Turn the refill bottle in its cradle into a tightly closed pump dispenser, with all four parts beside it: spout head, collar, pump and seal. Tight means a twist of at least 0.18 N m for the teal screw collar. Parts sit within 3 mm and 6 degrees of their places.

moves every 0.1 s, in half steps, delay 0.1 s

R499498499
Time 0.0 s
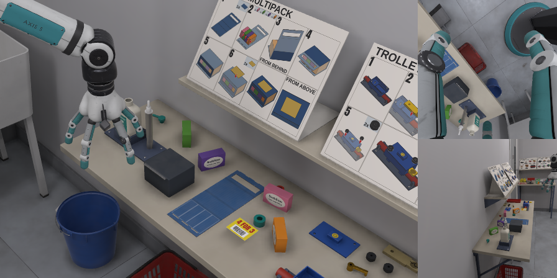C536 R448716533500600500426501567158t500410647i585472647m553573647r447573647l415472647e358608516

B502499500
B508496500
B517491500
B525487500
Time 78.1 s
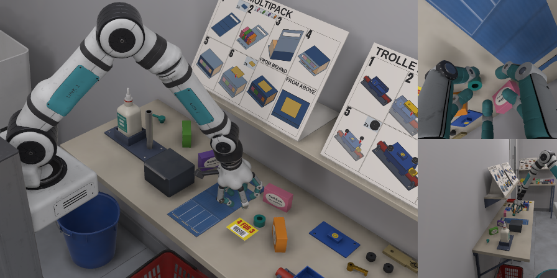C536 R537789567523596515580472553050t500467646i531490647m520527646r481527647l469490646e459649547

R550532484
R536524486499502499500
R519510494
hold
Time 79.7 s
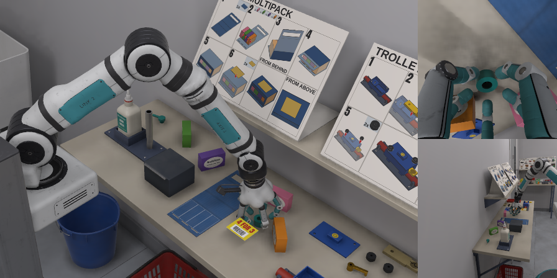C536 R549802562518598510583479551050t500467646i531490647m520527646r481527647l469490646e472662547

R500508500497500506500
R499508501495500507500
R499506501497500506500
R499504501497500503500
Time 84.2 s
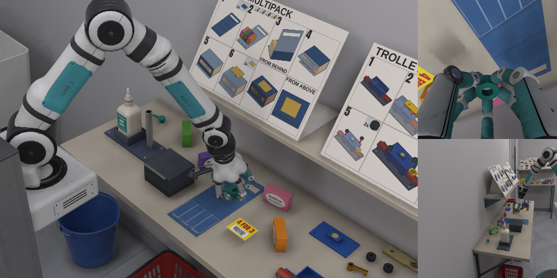C536 R529782569524596515561473574030t500477646i522492646m514518646r487518646l479492646e452643547

R449466527490464498500
R452468528492466500500
R452468530492466500500
R450468532490464498500
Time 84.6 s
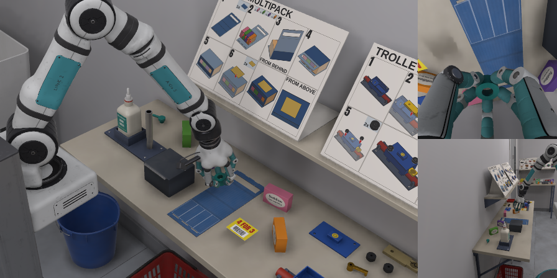C536 R519775575522596515539477589030t500477646i522492646m514518646r487518646l479492646e442638548

R448468532490464498500
R448468529490464498500
R449470527492464497500
R451470529493464498500
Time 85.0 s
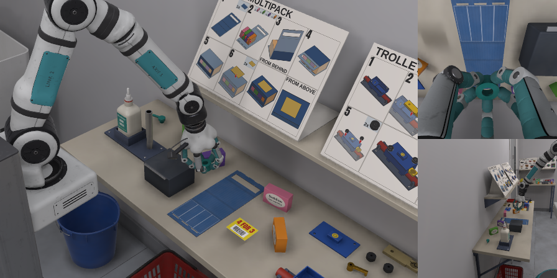C536 R508768582521597513512484598030t500477646i522492646m514518646r487518646l479492646e431633548

R453466529492464500500
R452466530490466498500t500507497i491502495m494493496r505492496l510502495
R453470532490466498500
R453476532492464500500t500506497i492502496m495494497r505493497l509502496
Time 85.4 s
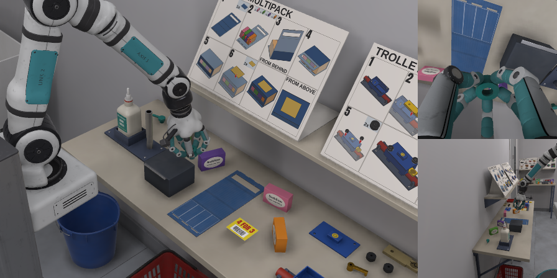C536 R497761589519597511486491599030t500477646i521492646m514518646r486518646l479492646e421630547

R456480535493464501500
R459484538494464500500
R460486539494464500500
R461486541494464500500
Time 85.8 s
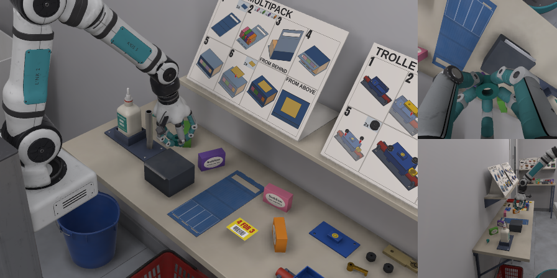C536 R488757598517598511459497591030t500477646i521492646m514518646r486518646l479492646e415629546

R461484541494464500500
R460486539494464500500
R458488541493464501500
R460486542493464501500
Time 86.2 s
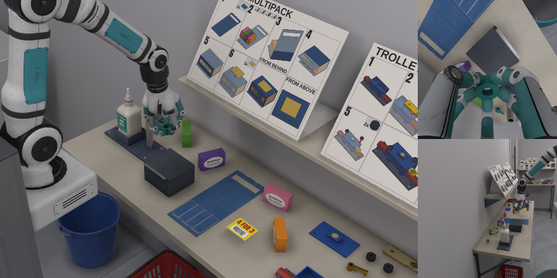C536 R479754607515598510436502577030t500477646i521492646m514518646r486518646l479492646e412629546

R460486542496464501500
R460486542496464501500
R461484541494464500500
R460484539493464501500
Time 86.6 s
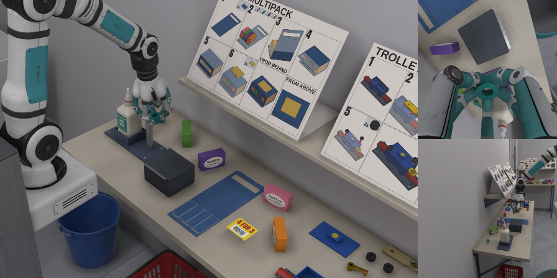C536 R470751617512599508417505556030t500477646i521492646m514518646r486518646l479492646e411629548

R460484539493464501500
R461486541494464500500
R464488541496464501500
R468490540496464504500
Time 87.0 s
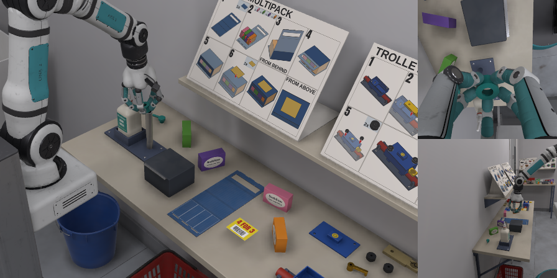C536 R461748627511599506405508531030t500477646i521492646m514518646r486518646l479492646e410629550

R473492538494464505500
R475496541494464508500
R478498541494464508500
R480496540494464508500
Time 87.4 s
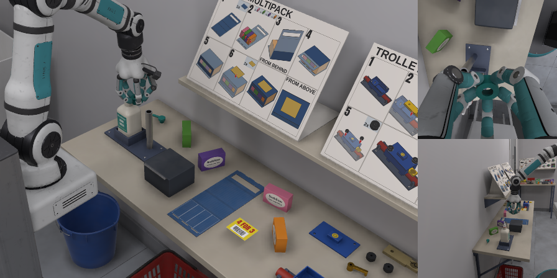C536 R455747636505600503400505504030t500477646i521492646m514518646r486518646l479492646e412630556

R480494540495464507500
R480496540495466507500
R480498540494466508500
R480498540494464508500i493502497r505492495
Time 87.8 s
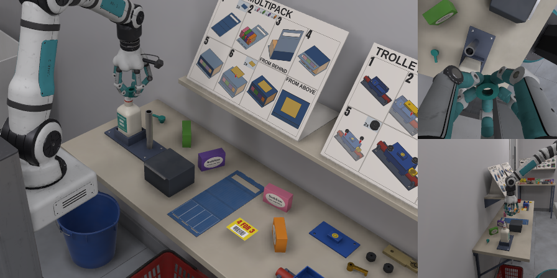C536 R450747646499600499403499477030t500477645i521492646m514518646r486518646l479492646e414633564

R483500537498464507500
R486502535503464506500
R490504531503464506500
R496506531505464506500
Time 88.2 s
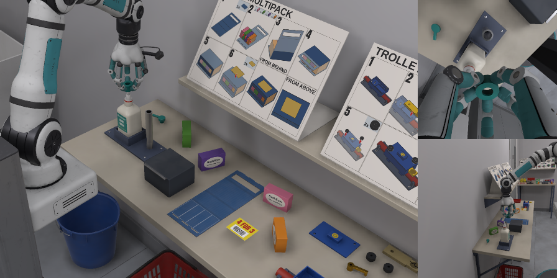C536 R446748655495600497413494451030t500477646i522492646m514518646r487518646l479492646e416636572

R497508532505464506500t500508496i490503496m494492495r506491495l511503495
R496508531505466506500t500509496i489503495m493491495r507490494l513504494
R497506524507474505500t500508496i490503496m494492495r506491495l511503495
R498504515506480503500t500509496i489503495m493491495r507490494l512503494
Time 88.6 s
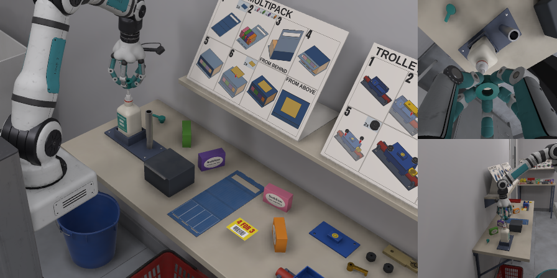C536 R445750662491600498429492430029t500477645i521492646m514518646r487518646l479492646e418639578

Rt500508496i490503496m494492496r506491495l511503495
Rt500506497i493502497m495494497r505493496l509502496
R500498497
hold
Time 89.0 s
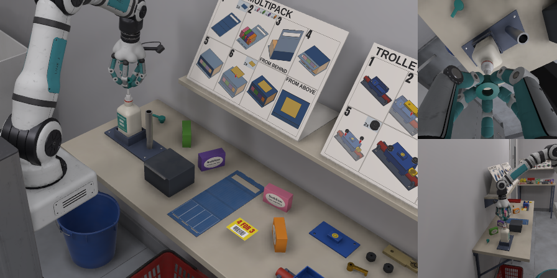C536 R445750664490600499434493425030t500477646i522492646m514518646r487518646l479492646e419640580

Rt500507497
hold
R502496496
R503496494
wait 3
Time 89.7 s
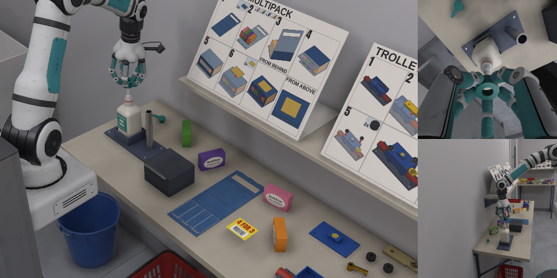C536 R445750664490600499434493425030t500477646i522492646m514518646r487518646l479492646e419640580

R500502497499498499500
R499508499494498497500
R499512501490500495500
R499516501492500494500
R499518499494500497500
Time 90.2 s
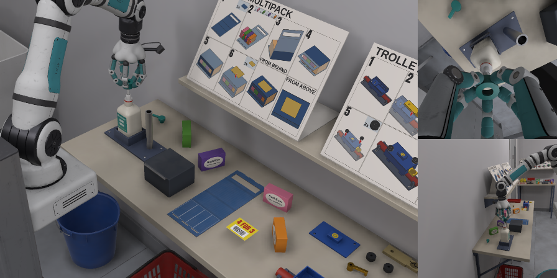C536 R445752664493600495434491425030t500477646i522492646m514518646r487518646l479492646e419642582

R499518496
R499518496
R500518497
R500518497i492502496r504493497l508502496
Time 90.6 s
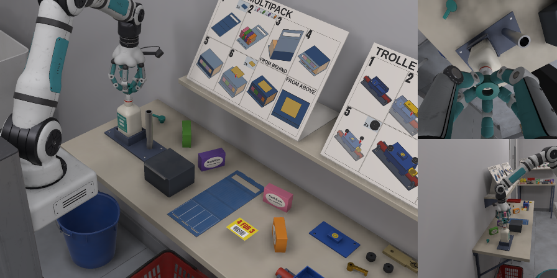C536 R445757664494600492434490425030t500477646i522492646m514518646r487518646l479492646e419643585

R502518496
R502516496
R500510497
R500504497
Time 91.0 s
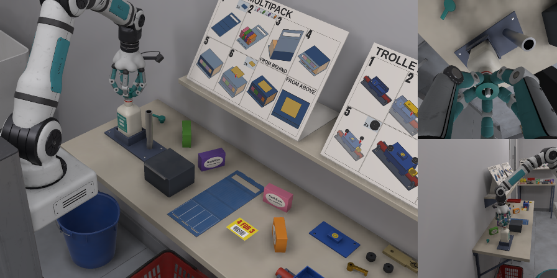C536 R445761664494600492434490425030t500477646i521492646m514518646r486518646l479492646e420645587

hold
hold
hold
R500500497
R499504496
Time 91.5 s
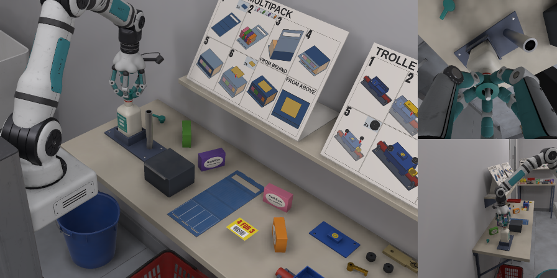C536 R445762664494600492434490425030t500477646i521492646m514518646r486518646l479492646e420645587

R499506496
R500506494
R502506496
R500508497
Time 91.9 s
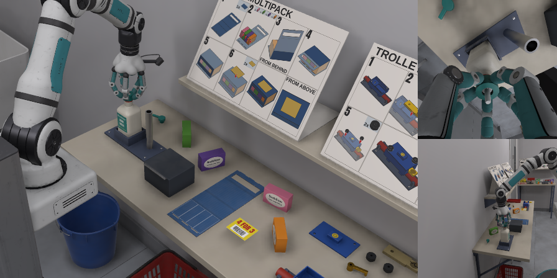C536 R445763664494600492434490425030t500477646i521492646m514518646r486518646l479492646e420645587

R500506497
R500506497m495492496r505492496l509502496
R500508497t500508496i490503495m494491495r506491495l510503495
R500510497t500509496i488503494m493490494r507490494l512503495
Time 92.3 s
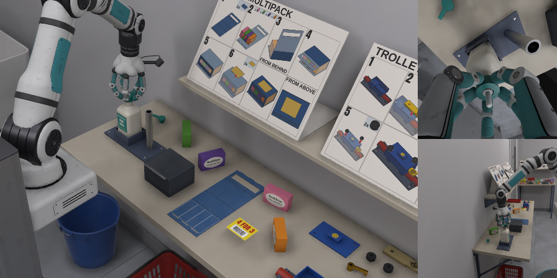C536 R445764664494600493434490425030t500478645i522492646m514518646r487518646l479493645e420646588

R499512496m492489493r507489494l512503495
R499514496t500509496i487503494m491489493
R499514496r505488494l511502495
R499514496i487504494
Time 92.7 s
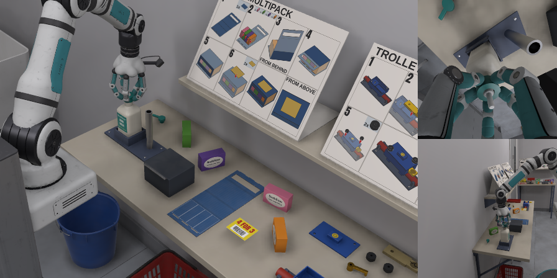C536 R445765664494600493434491425029t500478645i522492646m515518646r488519645l480493644e420646588

hold
R500508497t500508496i490503495m492491494r505491495l509502496
Rt500506497i492503496m495493496r505493496l507502497
Rt500507497i490504496m494492496r506492496l508502497
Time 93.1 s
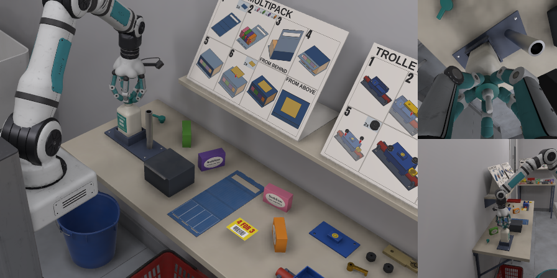C536 R445766664494600492434490425028t500479645i521492646m513518645r486518645l480492645e421646589

Rt500508496i489504494m493490494r508490494l510503495
R500502494500502500500i488504494m493489494r508489494l511503495
R500504494500514500500
R502504496500528500500
R502504496500534500500i489505494
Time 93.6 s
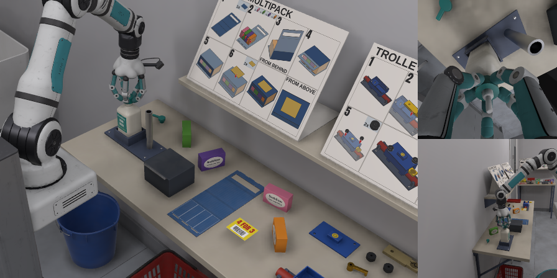C536 R445766664494600493431490428028t500479645i521492645m514518645r487518645l480493645e421646589

R500504497500536500500
R500504497500538500500
R500504494500538500500
R500504494500538500500
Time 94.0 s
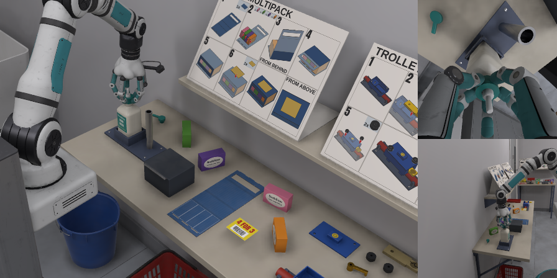C536 R445766664492600495415491449028t500479645i521492645m514518645r487518645l480493645e421646588

R499504496500538500500
R499504496500538500500
R500504497500538500500
R500502497500536500500
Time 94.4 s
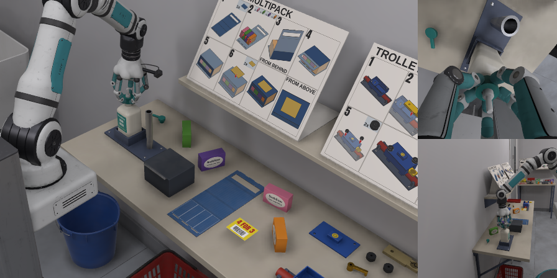C536 R445766664491600497404491475028t500479645i521492645m514517645r487518645l480493645e421645587

R499502496500536500500
R499504496500538500500
R500504497500538500500i489506494m491490494r508490494
R500502497500538500500
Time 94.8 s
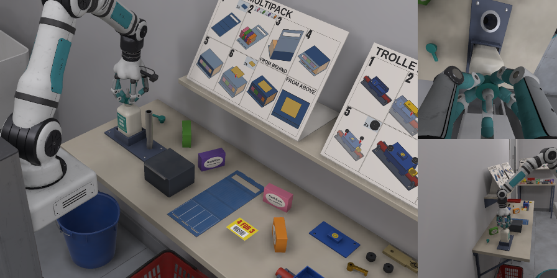C536 R445766664491600500400491502028t500479645i521492645m514517645r487518645l480493645e421645586

R499502496500538500500
R499504496500538500500
R500504497500538500500
R499502496500538500500
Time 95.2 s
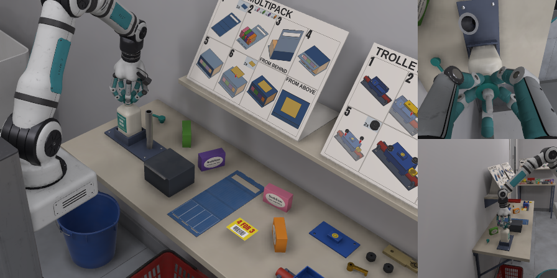C536 R445766664491600502405491530028t500479645i521492645m514518645r487518645l480493645e421644585

R499502496501536501500
R497504497501536501500
R497504497500538500500
R499504496500538500500
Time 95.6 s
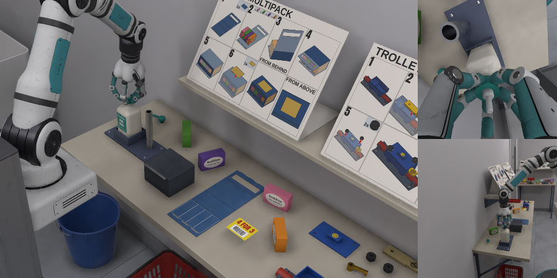C536 R445766663492600505417490554028t500479645i521492645m513518645r487518645l480493645e421643584

R500504497500538500500
R500504497500538500500
R497504497500536500500
R497504497500536500500
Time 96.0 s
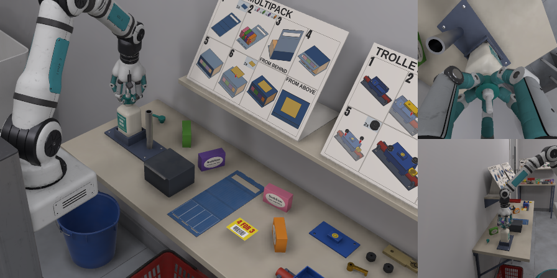C536 R445766663494600507435491576028t500479645i521492645m514518645r487518645l480493645e420642583

R499504499500538500500
R499504499500538500500t501508496i489506494l510503496
R499504496500538500500
R499506496500538500500
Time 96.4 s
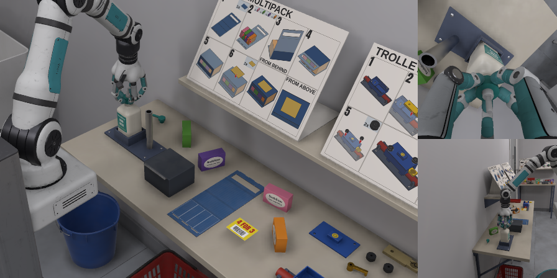C536 R445766663496600508458491590028t500479645i521492645m513518645r487518645l480493645e419642582

R499506496500538500500
R497504497501538501500
R497504497500536503500
R499504499499536501500
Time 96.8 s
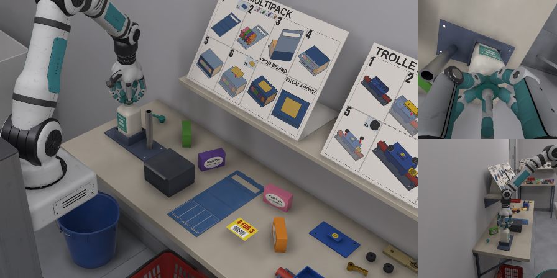C536 R445766663498600509485490598028t500479645i521493645m513518645r487518645l480493645e418641582

R499504499500538500500
R499504496500538500500
R499504496500538500500
R500504497500538500500
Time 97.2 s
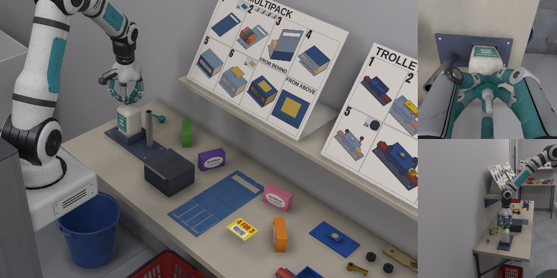C536 R445766663501600509513491599028t500479645i521493645m513518645r487518645l480493645e418641582

R500504497500536500500
R499504496500524500500
hold
hold
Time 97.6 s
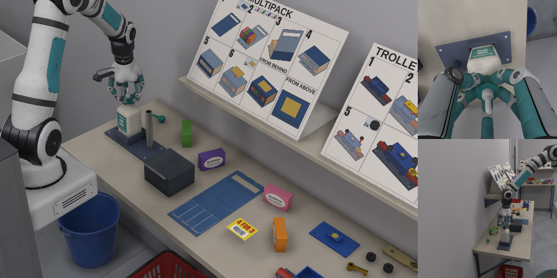C536 R445767663503600509536491593028t500479645i521493645m513518645r487518645l480493645e417641582

R500504497501518501500
R499504499501534501500
R499504499500538500500t501508496i489506494m491489493
R499504499500538500500
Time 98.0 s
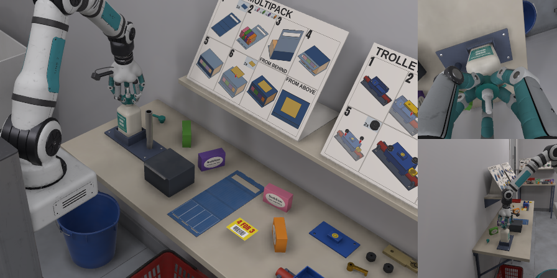C536 R445767663504600509547490587028t500479645i521493645m513518645r487518645l480493645e417641582

R499504499500538500500
R499504499499538501500
R500504497500538500500
R500504497500538500500
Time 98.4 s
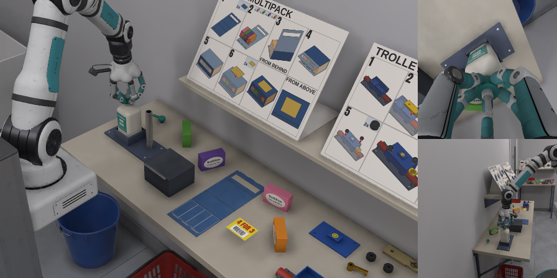C536 R445767663506600507570491571028t500479645i521493645m513518645r487518645l480493645e417641582

R500504497500540500500
R501504499500540500500
R500504497501538501500
R500504497501538501500t501507496r509490493l509504495
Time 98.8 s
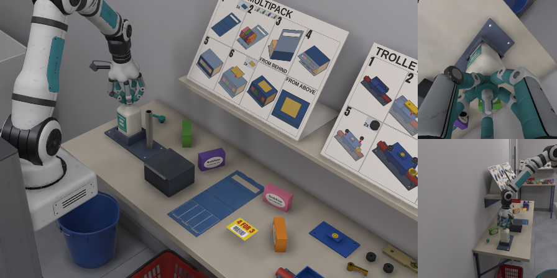C536 R445767663508600504587491548028t500479645i521493645m513518645r487518645l480493645e416642583

R500504497500538500500
R500504497500538500500
R500502497500540500500
R500502497500540500500
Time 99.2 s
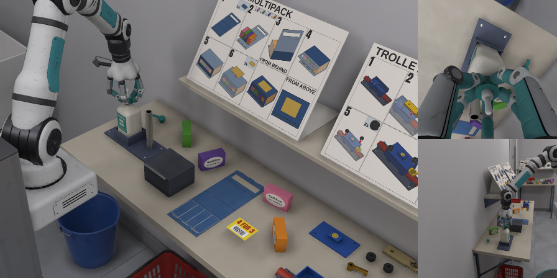C536 R444767663509600502597491522028t500479644i521493645m513518645r487518645l480493645e416642584

R500502497500538500500
R500502497500538500500
R500502497500538500500
R500502497500540500500
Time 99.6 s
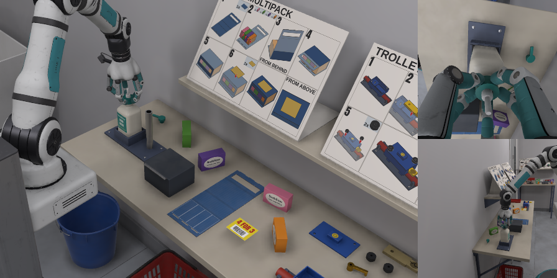C536 R444767663509600500599491493028t500479644i521493645m513518645r487518645l480493645e416643585

R501502499500540500500
R501502499500538500500
R500502497500538500500
R500502497500538500500
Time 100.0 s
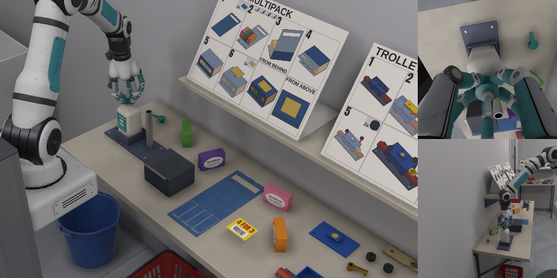C536 R444767664509600497593491465028t500479644i521493645m513518645r487518645l480493645e416644586

R500502497500538500500
R500502497500540500500
R500502497500540500500
R503502497500538500500
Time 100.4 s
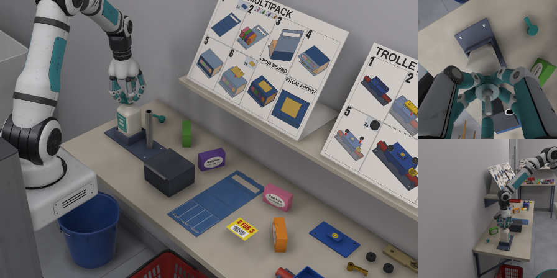C536 R444767664508600494579491440028t500479644i521493645m513518645r487518645l480493645e417645587

R503502497500538500500
R500502497500540500500
R500502497500540500500
R500502497500538500500
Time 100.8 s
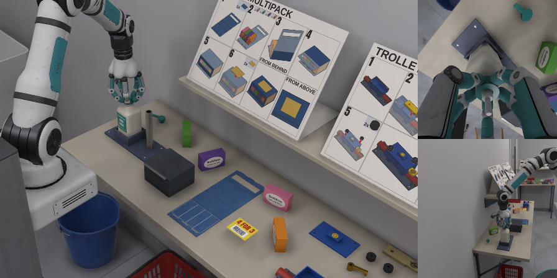C536 R444767664506600492559490420028t500479644i521493645m513518645r487518645l480493645e417646588

R502502496500538500500
R502502496500538500500
R502502496500540500500
R502502496500540500500
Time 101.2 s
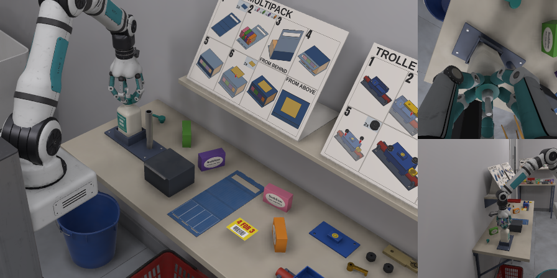C536 R445767664503600491534490406028t500479644i521493645m513518645r487518645l480493645e418646589

R500502497500538500500
R500502497500538500500t501507498i489507495m491488493r509489494l510503496
R502500496500538500500
R502502496500536500500
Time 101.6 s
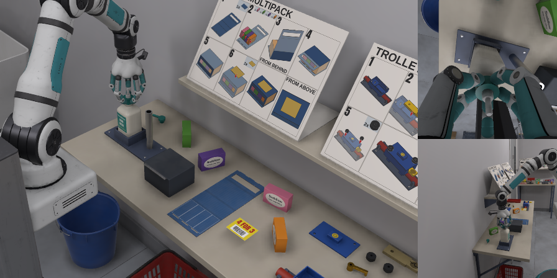C536 R445767664501600490506490401028t500479644i521493645m513518645r487518645l480493645e419647590

R500502497500524500500
hold
hold
Rt501505497i492505496m493491494r507492495l507502496
